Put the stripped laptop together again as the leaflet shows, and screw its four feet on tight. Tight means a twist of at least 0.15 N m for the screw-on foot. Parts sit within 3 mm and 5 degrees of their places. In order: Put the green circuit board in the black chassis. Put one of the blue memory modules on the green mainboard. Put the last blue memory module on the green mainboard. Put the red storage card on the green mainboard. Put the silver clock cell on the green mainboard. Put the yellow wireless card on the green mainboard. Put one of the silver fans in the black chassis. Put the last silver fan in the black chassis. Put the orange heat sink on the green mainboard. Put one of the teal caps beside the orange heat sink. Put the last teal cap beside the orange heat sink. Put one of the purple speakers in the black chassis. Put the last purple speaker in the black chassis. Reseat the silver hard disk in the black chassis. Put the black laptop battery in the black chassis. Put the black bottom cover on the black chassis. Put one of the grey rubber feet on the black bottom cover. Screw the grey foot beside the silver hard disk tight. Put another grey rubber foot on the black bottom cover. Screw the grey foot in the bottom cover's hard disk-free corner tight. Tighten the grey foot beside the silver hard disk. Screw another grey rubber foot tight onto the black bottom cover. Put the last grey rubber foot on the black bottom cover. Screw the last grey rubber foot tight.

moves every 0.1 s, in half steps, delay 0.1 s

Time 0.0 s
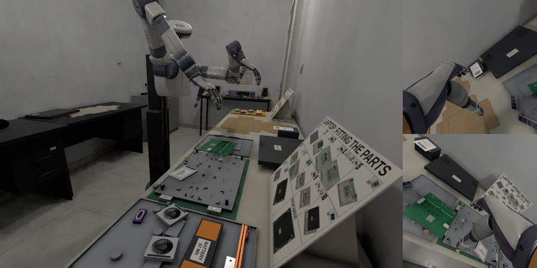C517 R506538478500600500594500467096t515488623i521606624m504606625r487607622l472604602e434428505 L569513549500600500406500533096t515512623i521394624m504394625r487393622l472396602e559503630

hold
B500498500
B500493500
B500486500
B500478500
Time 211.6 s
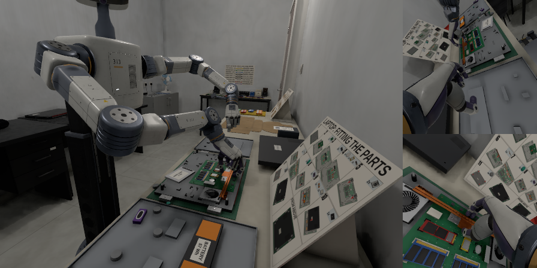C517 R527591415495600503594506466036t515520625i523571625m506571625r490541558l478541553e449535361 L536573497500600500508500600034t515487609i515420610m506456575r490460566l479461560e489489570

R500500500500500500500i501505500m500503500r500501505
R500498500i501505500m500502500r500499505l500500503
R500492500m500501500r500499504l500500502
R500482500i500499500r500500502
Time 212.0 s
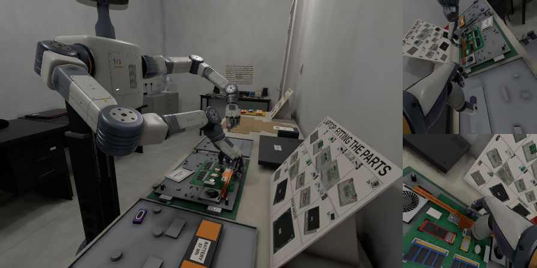C517 R527590415494600503594507466039t515521625i524577625m506574625r490541564l478540558e449535360 L536573497500600500508500600034t515487609i515420610m506456575r490460566l479461560e489489570

R500482500i500497500r500500501
Ri499496500l501499501
hold
Ri500499500
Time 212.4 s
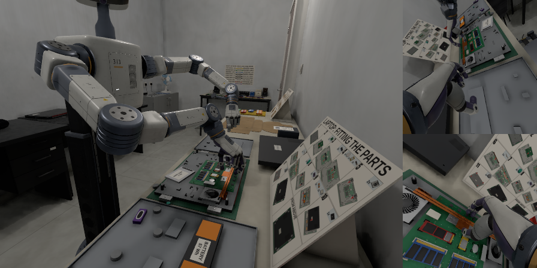C517 R527588415494600503594507466038t515521625i524574625m506574625r490540566l479539560e450534360 L536573497500600500508500600034t515487609i515420610m506456575r490460566l479461560e489489570

hold
R496490499t500495500i500504500m500504500
R488474492
R471464481t500491500i500508500m500508500
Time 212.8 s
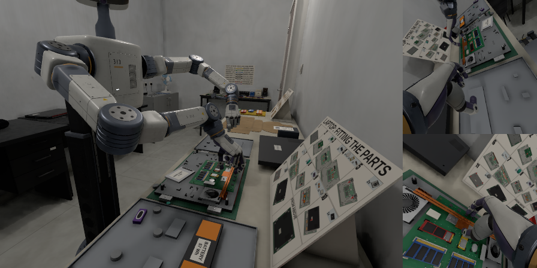C517 R526585415494600503594507466044t515518625i524576625m506577625r490540566l479539560e449533359 L536573497500600500508500600034t515487609i515420610m506456575r490460566l479461560e489489570

R453466468
R440480457t500492500i500508500m500508500
R435494447m500505500e445490441
R433502440t500493500i500507500m500507500
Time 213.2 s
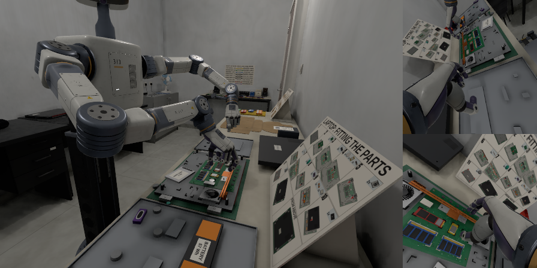C517 R514581406494600503594506466061t515509625i524585625m506585625r490540566l479539560e440531348 L536573497500600500508500600034t515487609i515420610m506456575r490460566l479461560e489489570

R433500443499498502500
R430502443t500493500i500507500m500507500
R429504445
R427504444t500493500i500506500m500506500
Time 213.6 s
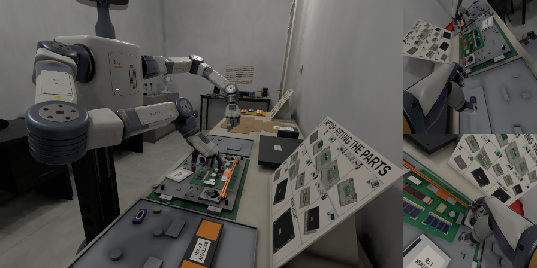C517 R499581394494600503594506466076t515501625i524593625m506593625r490540566l479539560e425529336 L536573497500600500508500600034t515487609i515420610m506456575r490460566l479461560e489489570

R427504444i500504500e418474454
R428502442t500494500i500506500m500506500
R430502446500498503500
R435508450t500494499i500506500m500507500
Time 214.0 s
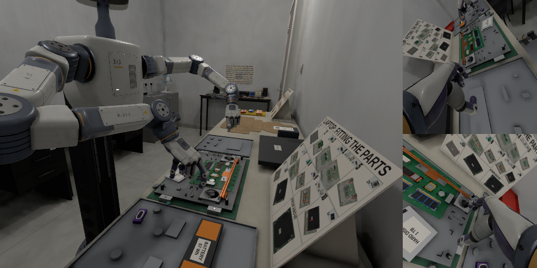C517 R484581382494600502594507467090t515494625i524600625m506599625r490540566l479539560e407524327 L536573497500600500508500600034t515487609i515420610m506456575r490460566l479461560e489489570

R447520460i500504500
R462526471t500495499i500505499m500506500
R474524478i500502499m500503500
R485518487
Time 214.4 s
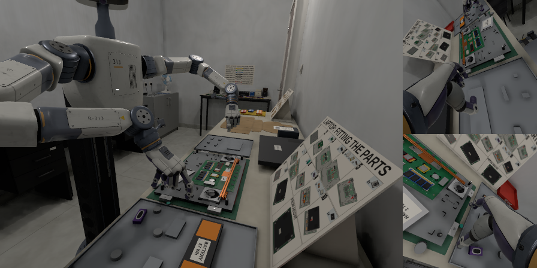C517 R475586375493600503594507467096t515488623i524605625m506606625r490540566l479539560e395521325 L536573497500600500508500600034t515487609i515420610m506456575r490460566l479461560e489489570

R494508495
R498502499
hold
hold
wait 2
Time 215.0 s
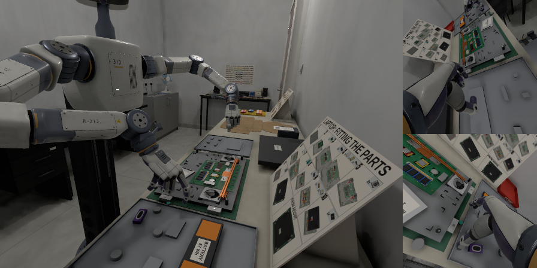C517 R475587374493600503594508467096t515488623i524606624m506606625r490540566l479539560e394521324 L536573497500600500508500600034t515487609i515420610m506456575r490460566l479461560e489489570

Ri498500500m499487500
Ri495500500m498464491
Ri493500500m499446469
Ri493500500m501455456
Rm502477465
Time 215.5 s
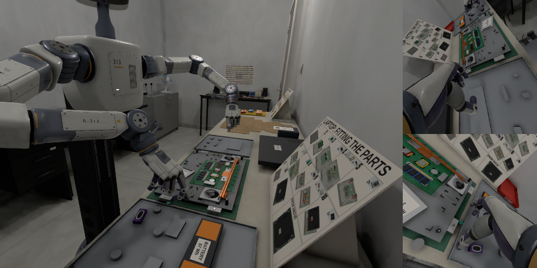C517 R475587374493600503594508467079t515488623i518606624m505557605r490540566l479539560e394521324 L536573497500600500508500600034t515487609i515420610m506456575r490460566l479461560e489489570

hold
Rm500498493
Rm500499494
Rm500500496
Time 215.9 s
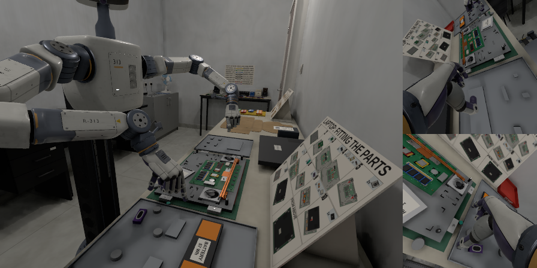C517 R475587374493600503594508467070t515488623i515604624m506543578r490540566l479539560e394521324 L536573497500600500508500600034t515487609i515420610m506456575r490460566l479461560e489489570

hold
Rt500505501i500496501
R500504500t500509502m500500499l500500499
R500510500t500508501m500500499
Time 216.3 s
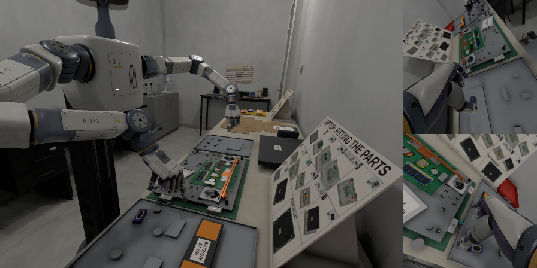C517 R475587374493600503594507467066t515491623i515600626m506544574r490540566l479539560e394521324 L536573497500600500508500600034t515487609i515420610m506456575r490460566l479461560e489489570

R502514501t500507500i500492499m499500500
R500518503t500508500i500494499m500500501
R500520503t500510496i500494498l500500501
R502520501t500512488i500491487
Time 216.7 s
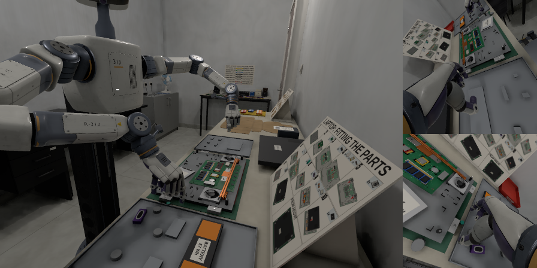C517 R475590374493600503594508467050t515501624i515590626m506544574r490540566l479539559e395523325 L536573497500600500508500600034t515487609i515420610m506456575r490460566l479461560e489489570

R500518500t501512483i501489482
R498516499t501509487i501491485
R500512500t501512493i501491493
R499510502t501510498i501490499
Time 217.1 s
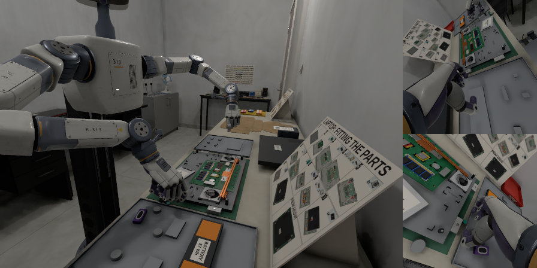C517 R475594374493600503594508467029t516517608i516577608m506544575r490540566l479539560e395524326 L536573497500600500508500600034t515487609i515420610m506456575r490460566l479461560e489489570

Rt501505499i501495500
Ri500495500
R500500500t500499500i500497500
hold
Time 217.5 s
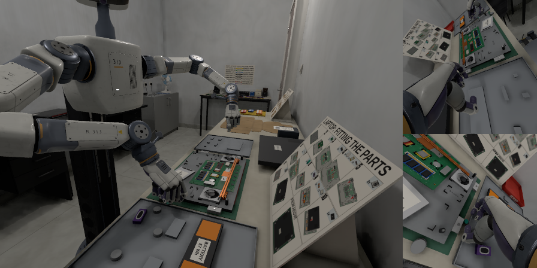C517 R475595375493600503594508467017t517524606i517568608m506544575r490540566l479539560e395525326 L536573497500600500508500600034t515487609i515420610m506456575r490460566l479461560e489489570

Rt500503500i500499500
Rt500502499i500497499m500500499l500500499
Rt500503500i500499500
Rt500502499i500498499
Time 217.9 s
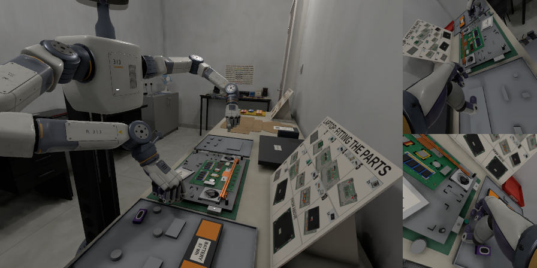C517 R475595375493600503594508467014t517526606i517566607m506544574r490540566l479539560e395525326 L536573497500600500508500600034t515487609i515420610m506456575r490460566l479461560e489489570

Rt500502500i500501500
R502504501i500498499
R503508500i500500501m500500501
R503510500t500501500i500498500m499500500
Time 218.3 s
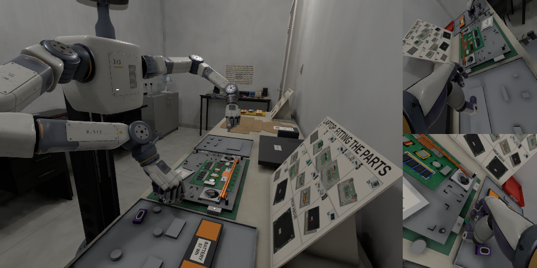C517 R475596375493600503594508467011t517528606i518565607m506543574r490540566l479539559e395525326 L536573497500600500508500600034t515487609i515420610m506456575r490460566l479461560e489489570

R501510498i500500501m500500501l500500501
R500508500
Ri500501500
hold
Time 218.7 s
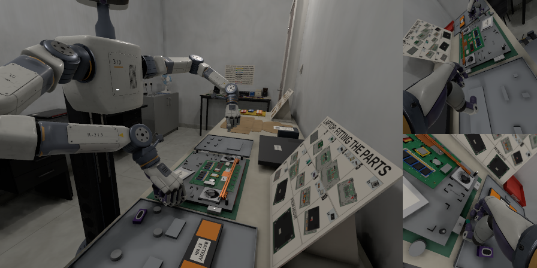C517 R475597375493600503594508467011t517529606i518566608m506543575r490540566l478539560e395526326 L536573497500600500508500600034t515487609i515420610m506456575r490460566l479461560e489489570

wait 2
R500502500
R500504500
R502506501
R502508501e507498501
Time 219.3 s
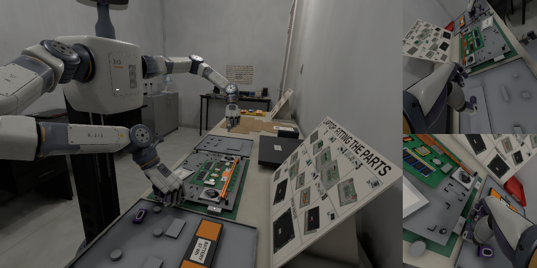C517 R475598375493600503594508467011t517529606i518566608m506543575r490540566l478539560e395526326 L536573497500600500508500600034t515487609i515420610m506456575r490460566l479461560e489489570

hold
R501504498
hold
R498504499
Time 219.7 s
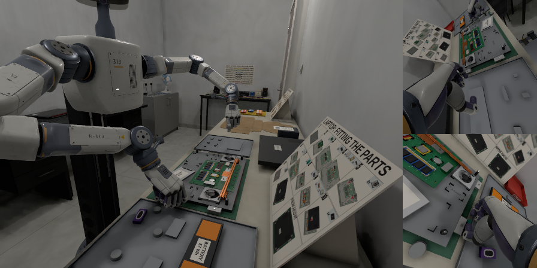C517 R475599375493600503594508467011t517529606i518566608m506543575r490540566l478539560e396526326 L536573497500600500508500600034t515487609i515420610m506456575r490460566l479461560e489489570

R500504500
R500506500
R500504500
R498504499
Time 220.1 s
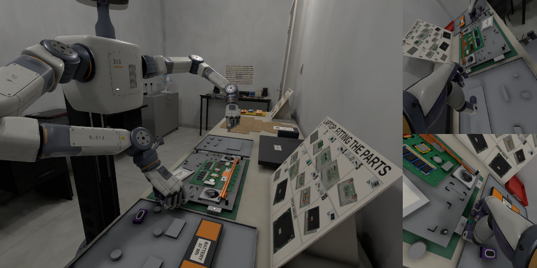C517 R475600375493600503594508467011t517529606i518566608m506543575r490540566l478539560e396526326 L536573497500600500508500600034t515487609i515420610m506456575r490460566l479461560e489489570

R500504500
R500506500
R500500500
hold
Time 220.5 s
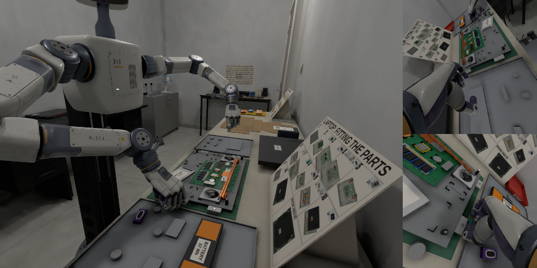C517 R475600375493600503594507467010t517529606i518565607m506543575r490540566l478539560e396526327 L536573497500600500508500600034t515487609i515420610m506456575r490460566l479461560e489489570

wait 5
Ri499500501
hold
hold
hold
R497502500
R494500500
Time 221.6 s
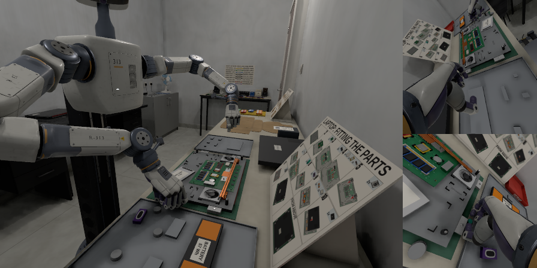C517 R475600375493600503594507467010t517529606i517565608m506543575r490540566l478539560e396526326 L536573497500600500508500600034t515487609i515420610m506456575r490460566l479461560e489489570

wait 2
R500502500
hold
Rt501505500i501494499
hold
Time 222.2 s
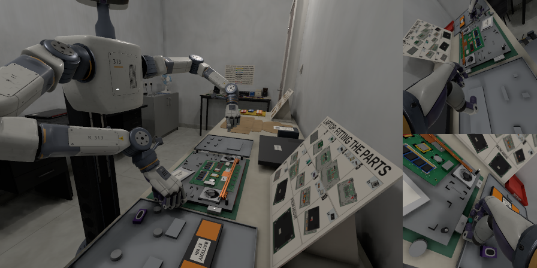C517 R475600375493600503594507467009t517530606i517564608m506543575r490540566l478539560e395526326 L536573497500600500508500600034t515487609i515420610m506456575r490460566l479461560e489489570

hold
Ri500495500
hold
Rt500497500i500501500
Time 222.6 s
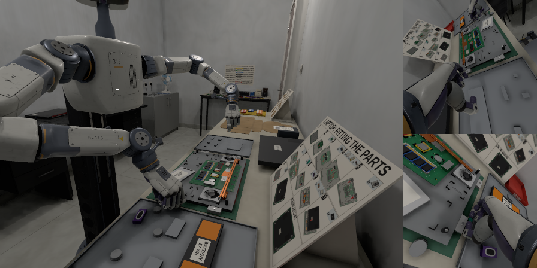C517 R475600375493600503594507467003t518533606i518558608m506543575r490540566l478539560e395526326 L536573497500600500508500600034t515487609i515420610m506456575r490460566l479461560e489489570

Rt500500499i500499499m500500498r500500499l500500498
Rt500502498i500498498m500500497r500500497l501500497
Rt500504499i501496499m500500497
Rm500500497r500500497l501501497
Rm500500497r500500497
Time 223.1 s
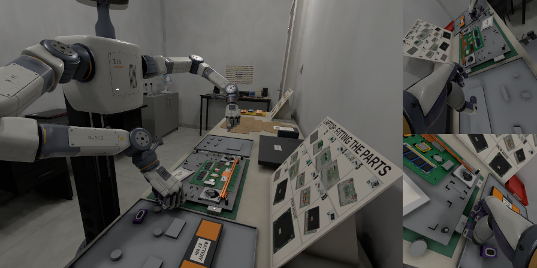C517 R474600375493600503594508467002t518533605i519558607m506544572r490540563l479539557e395526326 L536573497500600500508500600034t515487609i515420610m506456575r490460566l479461560e489489570

Rt500503499i500496499m500500497r500500497l500500498
Rt500503499m500500497r500500497l500500498
Rm500500497l500500498
hold
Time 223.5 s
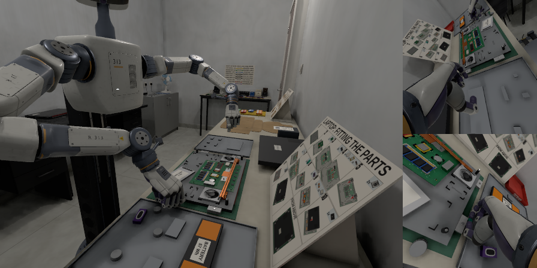C517 R475600375493600503594507467002t518534606i518557608m507544568r490540560l479540554e395526326 L536573497500600500508500600034t515487609i515420610m506456575r490460566l479461560e489489570

Ri501496498m500501497r500501499l500501499
hold
hold
R500498500r499501499l500501499
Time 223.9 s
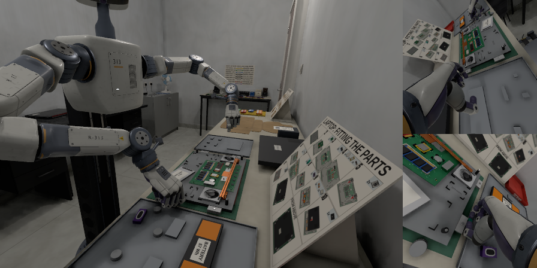C517 R475600375493600503594507467002t518534606i519557608m507545564r490541559l479541553e395526326 L536573497500600500508500600034t515487609i515420610m506456575r490460566l479461560e489489570

R500494500
R501488498
R501482498
R500480500
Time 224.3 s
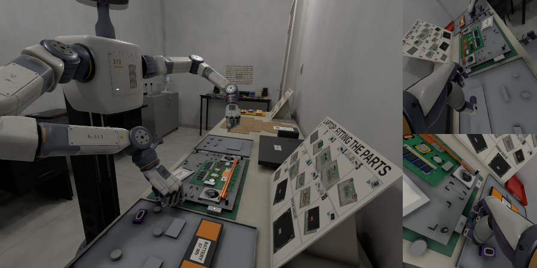C517 R475598374493600503594508467002t518534606i519557608m507545564r490542558l478541552e395525326 L536573497500600500508500600034t515487609i515420610m506456575r490460566l479461560e489489570

R500478503
R502478501
R500480500
R498486499
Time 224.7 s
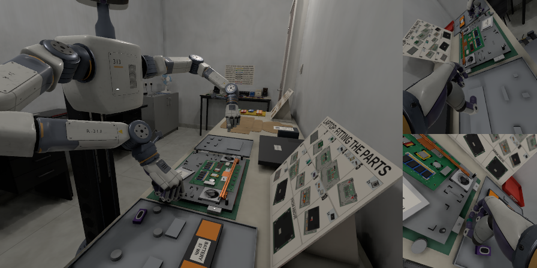C517 R475594375493600502594507467002t518534606i519557608m507545564r490542558l478541552e395524325 L536573497500600500508500600034t515487609i515420610m506456575r490460566l479461560e489489570

R498492499
R500496500
hold
hold
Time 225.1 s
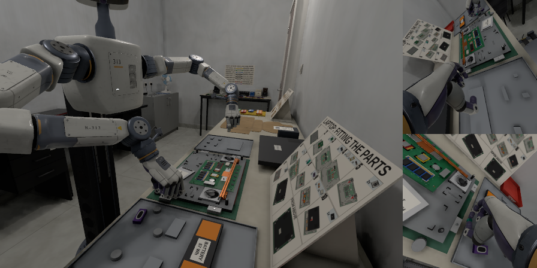C517 R474592375493600503594507467002t518534606i519557608m507545564r490542558l478541552e395523325 L536573497500600500508500600034t515487609i515420610m506456575r490460566l479461560e489489570

hold
R500496500
R502490501
R509478505498492499500
R518470510500484500500
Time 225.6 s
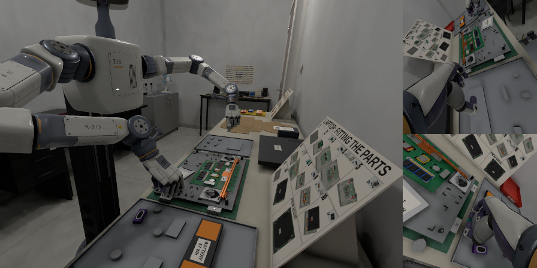C517 R475590375493600502594507468002t518534606i519557608m507545564r490542558l478541552e395523325 L536573497500600500508500600034t515487609i515420610m506456575r490460566l479461560e489489570

R528474516500474500500
R536482523500468500500
R537492524500466500500
R537500524500464500500
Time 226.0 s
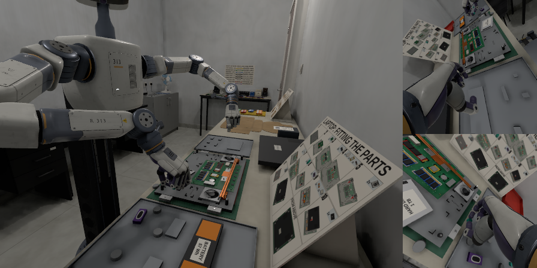C517 R481586379493600501599507487002t517534606i519557608m507545564r490542558l478541552e400522325 L536573497500600500508500600034t515487609i515420610m506456575r490460566l479461560e489489570

R534502521500466500500e531494503
R534500521500464500500
R533498523500464500500
R533498526501466498500
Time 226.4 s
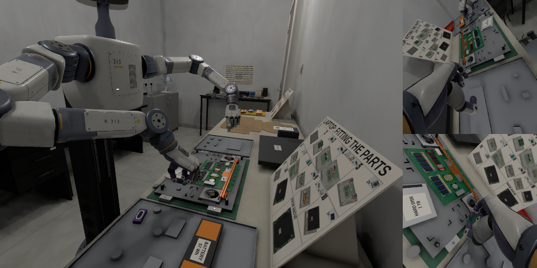C517 R488586383492600498599508513002t517534606i519557608m507545564r490542558l478541552e407521326 L536573497500600500508500600034t515487609i515420610m506456575r490460566l479461560e489489570

R535498524501466498500
R534500521500464500500
R536500523500464500500
R536500523500464500500
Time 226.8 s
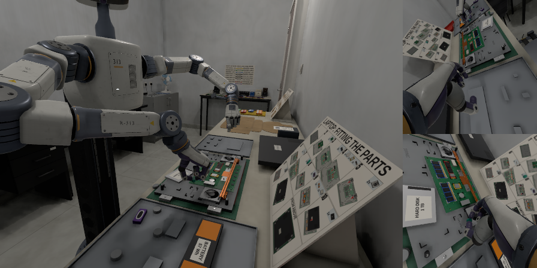C517 R496585388493600496592508538002t517534606i519557608m507545564r490542558l478541552e415520328 L536573497500600500508500600034t515487609i515420610m506456575r490460566l479461560e489489570

R534500521500466500500
R536500523500466500500
R533500523500464500500
R532498522500464500500e544492519
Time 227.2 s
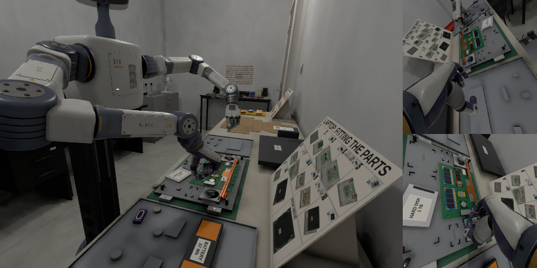C517 R503586393494600495579508560002t517534606i519557608m507545564r490542558l478541552e424520332 L536573497500600500508500600034t515487609i515420610m506456575r490460566l479461560e489489570

R533498523500464500500
R533500523500466500500
R533500523500466500500t501503499r500501499
R532500522500464500500
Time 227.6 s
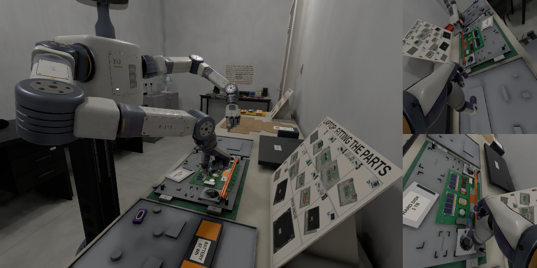C517 R510585398495600493561508579002t517534606i519557608m507545564r490542558l478541552e434520337 L536573497500600500508500600034t515487609i515420610m506456575r490460566l479461560e489489570

R535502524500464500500i501495497
R538504527501466498500
R538512529501472498500
R533520526498480499500
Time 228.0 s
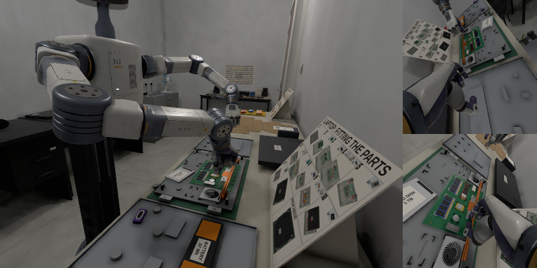C517 R518586404497600493539507592002t518534606i519557608m507545564r490542557l478541552e443522346 L536573497500600500508500600034t515487609i515420610m506456575r490460566l479461560e489489570

R521526515498490499500
R509526505
R501520498500500500500
hold
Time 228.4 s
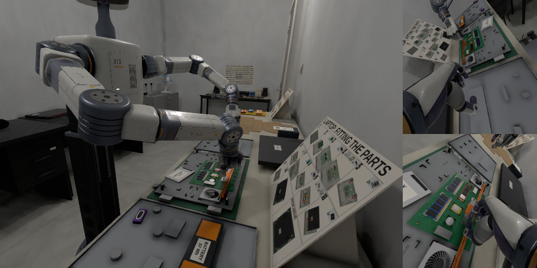C517 R521591406498600492533508594002t518534606i519557608m507545564r490542557l478541552e446525350 L536573497500600500508500600034t515487609i515420610m506456575r490460566l479461560e489489570

hold
hold
hold
hold
R499500502
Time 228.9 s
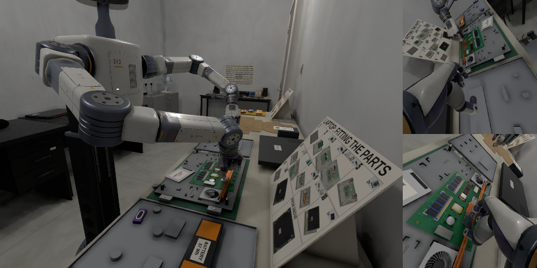C517 R521592406498600492533508594002t518534606i519557608m507545564r490542557l478541552e446525350 L536573497500600500508500600034t515487609i515420610m506456575r490460566l479461560e489489570

hold
R499502502
R500504500
R500504500
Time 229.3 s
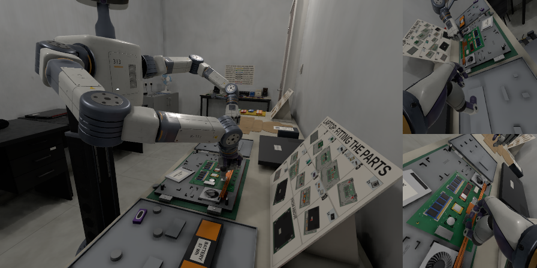C517 R521592407498600492533508594002t518534606i519557608m507545564r490542557l478541552e446525350 L536573497500600500508500600034t515487609i515420610m506456575r490460566l479461560e489489570

R503504500
R503504500
R500504500
R500504500
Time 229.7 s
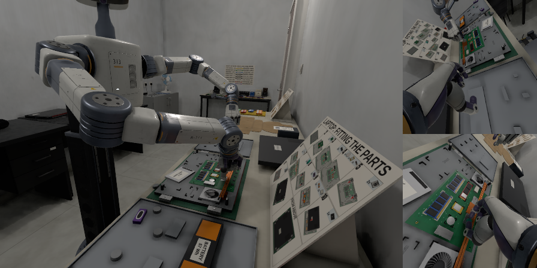C517 R522593407498600492533508594002t518534606i519557608m507545564r490542557l478541552e446526351 L536573497500600500508500600034t515487609i515420610m506456575r490460566l479461560e489489570

R498504499
R498506499
Re503496500
R500500500
